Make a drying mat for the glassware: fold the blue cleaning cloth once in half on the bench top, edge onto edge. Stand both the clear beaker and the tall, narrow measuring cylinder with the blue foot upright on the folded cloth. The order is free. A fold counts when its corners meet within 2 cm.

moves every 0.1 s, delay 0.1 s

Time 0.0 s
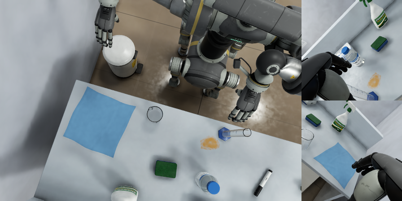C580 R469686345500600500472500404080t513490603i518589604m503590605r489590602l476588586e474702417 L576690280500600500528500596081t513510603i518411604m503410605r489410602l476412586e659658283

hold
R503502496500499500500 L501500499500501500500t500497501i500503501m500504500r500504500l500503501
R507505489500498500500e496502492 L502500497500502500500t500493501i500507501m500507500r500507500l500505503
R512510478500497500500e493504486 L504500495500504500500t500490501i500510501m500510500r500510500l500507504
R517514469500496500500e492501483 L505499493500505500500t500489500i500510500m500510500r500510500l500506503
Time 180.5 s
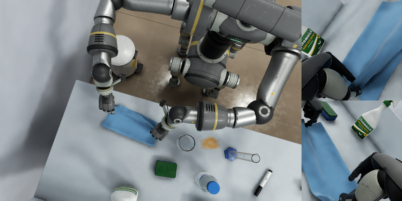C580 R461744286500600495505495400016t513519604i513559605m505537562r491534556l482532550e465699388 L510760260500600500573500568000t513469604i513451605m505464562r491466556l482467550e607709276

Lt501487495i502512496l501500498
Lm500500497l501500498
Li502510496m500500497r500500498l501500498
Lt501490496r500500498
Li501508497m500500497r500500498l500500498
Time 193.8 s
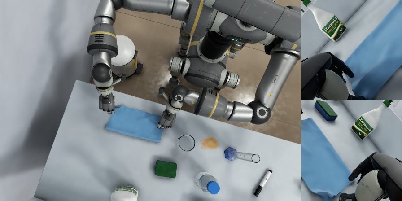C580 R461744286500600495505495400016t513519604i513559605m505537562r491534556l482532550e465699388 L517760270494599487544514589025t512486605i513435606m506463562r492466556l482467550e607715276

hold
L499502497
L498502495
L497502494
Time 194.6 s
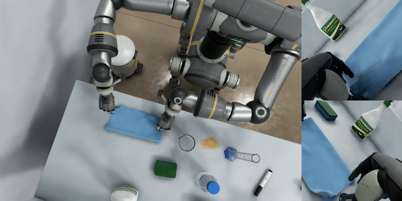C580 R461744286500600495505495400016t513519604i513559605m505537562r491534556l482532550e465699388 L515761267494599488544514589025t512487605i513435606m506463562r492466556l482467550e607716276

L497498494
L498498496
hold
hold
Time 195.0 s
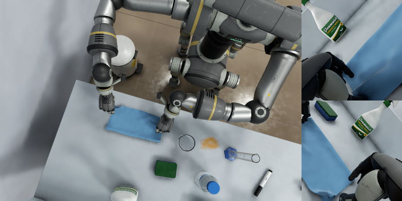C580 R461744286500600495505495400016t513519604i513559605m505537562r491534556l482532550e465699388 L514760265494599487544514589025t512486605i513435606m506463562r492466556l482467550e606715277

hold
L500501500502500499500t500496500i500504500
L500501501504500498500t500495500i500506500
L500500501504500498500t500495500i500506500
L500500501504500498500t500495500i500506500
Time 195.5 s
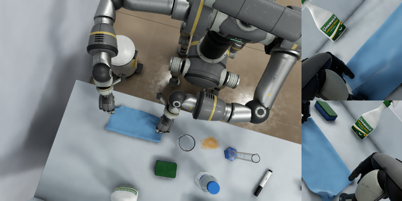C580 R461744286500600495505495400016t513519604i513559605m505537562r491534556l482532550e465699388 L514760265495599490544511589021t512484605i513438606m506463562r492466556l482467550e606715277

L500500501504500498500t500496500i500506500
L500501501504500498500t500496500i500506500
L501501501503500499500t500495500i500506500
Lt500495500i501506500
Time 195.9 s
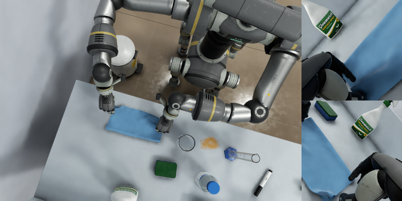C580 R461744286500600495505495400016t513519604i513559605m505537562r491534556l482532550e465699388 L514760266498600496545505589012t513479605i513445606m506463562r492466556l482467550e605715277

L501500501t500495500i501505500
L500500502t500495500
L501500502
Lt501494498i501507498r500500499l500500499
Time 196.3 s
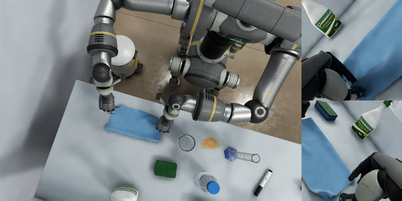C580 R461744286500600495505495400016t513519604i513559605m505537562r491534556l482532550e465699388 L515760266498600497544503590003t513473605i514452606m506463562r492466556l482467550e606715277

Lt501489496i502513495m500500497r500500497l500500498
Li502512495
Li501510496r500500497l501500498
Lt500491497i501510496m500500497l501500498
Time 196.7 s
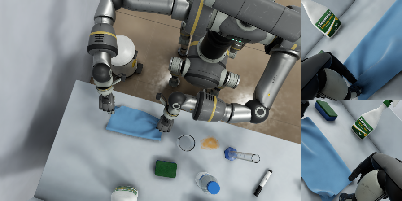C580 R461744286500600495505495400016t513519604i513559605m505537562r491534556l482532550e465699388 L515760267498600497544503589000t514469604i514456605m506463559r492466553l482467548e606715277

Lr500500498
Li502509497m500500497r500500498l500500498
Lt500493497i501508497m500500497r500500498
Lt500493498r500500498l500500498
Li501507497m500500498r500499498l500499498
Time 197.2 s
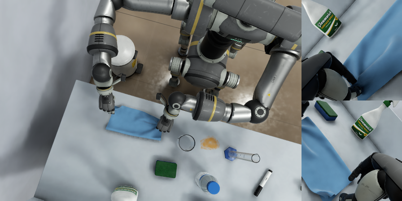C580 R461744286500600495505495400016t513519604i513559605m505537562r491534556l482532550e465699388 L515760267498600497544503589000t514470604i514456605m506463555r492467550l482467545e606715277

Lt500494498i501506498m500499498
Lm500499499
Lr499499499l500499500
hold
Lm500500501
Lr500499500
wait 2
L499496499
L498490497
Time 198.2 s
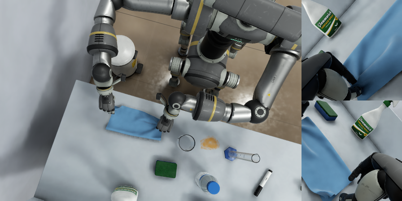C580 R461744286500600495505495400016t513519604i513559605m505537562r491534556l482532550e465699388 L515760267498600497545503589000t513470604i514456605m506462554r491464548l482466544e606715277

L497486493
L496485490e497488500
L495488488i501505498e496489500
L495493488
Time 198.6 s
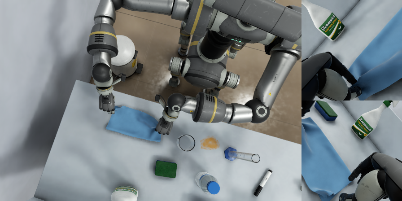C580 R461744286500600495505495400016t513519604i513559605m505537562r491534556l482532550e465699388 L513754263498600497544504590000t513470604i514456605m506462554r491464548l482466544e605712277

L497497491r500500501
hold
hold
hold
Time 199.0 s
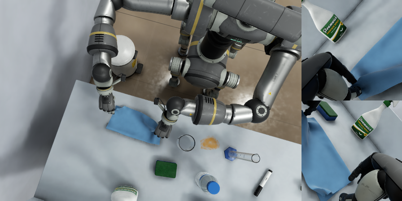C580 R461744286500600495505495400016t513519604i513559605m505537562r491534556l482532550e465699388 L512753260498600497545503589000t514470604i514456605m506462554r492464549l482465544e604711277

hold
L501506502
L501510504
L501512505
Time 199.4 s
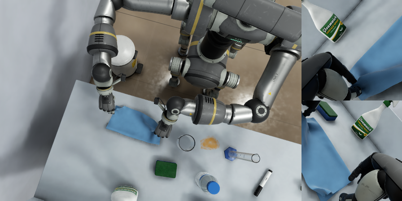C580 R461744286500600495505495400016t513519604i513559605m505537562r491534556l482532550e465699388 L513755261498600497544503590000t514470604i514456605m506462554r492464549l482465544e604711277

L501510504
L501506502
L501502501
hold
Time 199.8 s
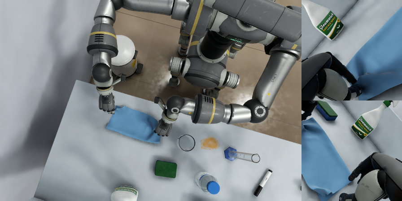C580 R461744286500600495505495400016t513519604i513559605m505537562r491534556l482532550e465699388 L513758262498600497544503589000t514470604i514456605m506462554r492464549l482465544e604714277

L500500500
hold
Lt500495499m500501501l500500501
Lt499500500i500499500m500501503r500500501
Lt499506500i499490500m499500505r500502503l500501503
Lt499510500i498486500m499500505r500503504l501502504
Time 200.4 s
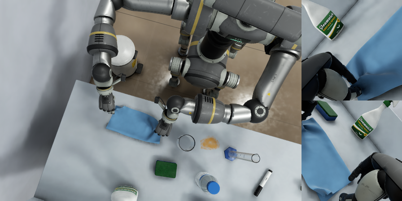C580 R461744286500600495505495400016t513519604i513559605m505537562r491534556l482532550e465699388 L513758262498600497544503589000t513471604i514454605m506463556r492465550l482466545e604714277

Li499488500m500500505l501501504
Lr500501502l500500503
hold
Lr500499501l500500501
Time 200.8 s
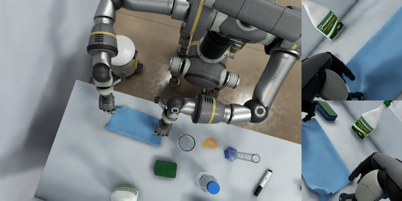C580 R461744286500600495505495400016t513519604i513559605m505537562r491534556l482532550e465699388 L513758262498600497544503589015t512480604i513441605m506463562r492467554l482467550e604714277

hold
Lr500499501
L500499500
L501495501r500500501
L501491502
L501490502
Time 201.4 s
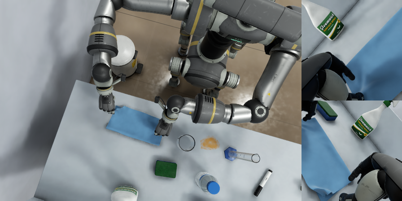C580 R461744286500600495505495400016t513519604i513559605m505537562r491534556l482532550e465699388 L513756263498600497544503589016t512480604i513441605m506463562r492466555l482467550e605713277

L501493501
L500496500
L500499500
hold
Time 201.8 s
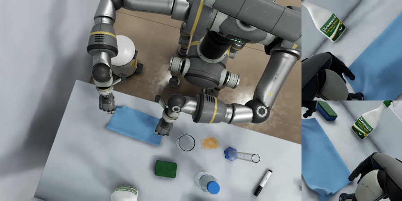C580 R461744286500600495505495400016t513519604i513559605m505537562r491534556l482532550e465699388 L513754263498600497545503589016t512480604i513441605m506463562r492466555l482467550e605712277

hold
L502501501500503500500
L503501503500506500500
L505502505500511500500
L507503507499514500500e516499493
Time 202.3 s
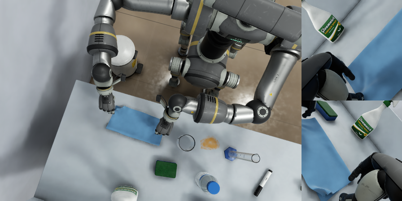C580 R461744286500600495505495400016t513519604i513559605m505537562r491534556l482532550e465699388 L514754264498600497548504588016t512480604i513441605m506463562r492466555l482467550e606712276

L508504508499516500500
L508503508500516500500
L506503506500515500500
L505503504500512500500
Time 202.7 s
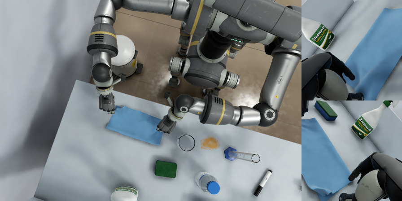C580 R461744286500600495505495400016t513519604i513559605m505537562r491534556l482532550e465699388 L517755267497600497566504575016t512480604i513441605m506463562r492466555l482467550e613713273

L504505504500508500500
L503506503500505500500
L501508502
L500509500
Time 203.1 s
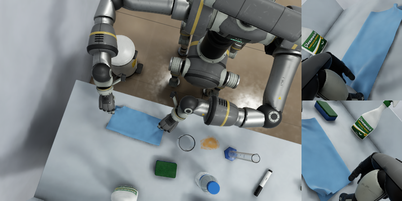C580 R461744286500600495505495400016t513519604i513559605m505537562r491534556l482532550e465699388 L519757269497600497576504565016t512480604i513441605m506463562r492466555l482467550e617714272

L500510500
L500509500
L500506500
Lt501495499i501504499m500500499r500500499l500500499
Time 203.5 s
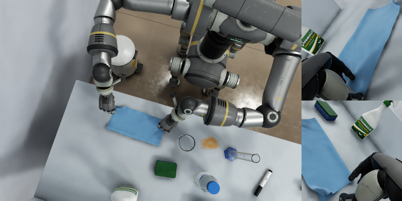C580 R461744286500600495505495400016t513519604i513559605m505537562r491534556l482532550e465699388 L519761269497600497576504565016t512480604i513441605m506463562r492466555l482467550e617716273

Lt501493499i501506499m500500497r500500497l500500498
Ll501500498
Li500503500m500500497r500500498l501500498
Lm500500497r500500498l501500498
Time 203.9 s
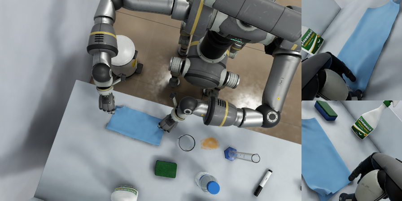C580 R461744286500600495505495400016t513519604i513559605m505537562r491534556l482532550e465699388 L519762269497600497576504565008t513475603i514446604m506463560r492466553l482467548e617717273

Ll500500498
Lt500500501i500499500r500499499l500499499
L499501499t500496499i500504499r500499499
L498501498t501491498i501509498m500500499r500499499l500499499
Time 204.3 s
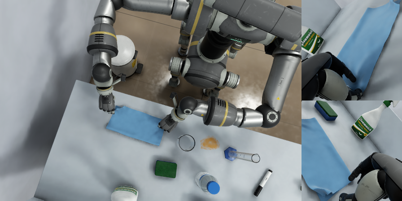C580 R461744286500600495505495400016t513519604i513559605m505537562r491534556l482532550e465699388 L519762269497600497576504565006t513474604i514447604m506463557r492466551l482466546e617717273

L498501498t501490497i501510497m500500498r500499498l500500498
L498500498t500492498i501508498m500500498l500500498
L497500498t500494498i501505498m500500498r500499498
L497500498m500499498l500499499
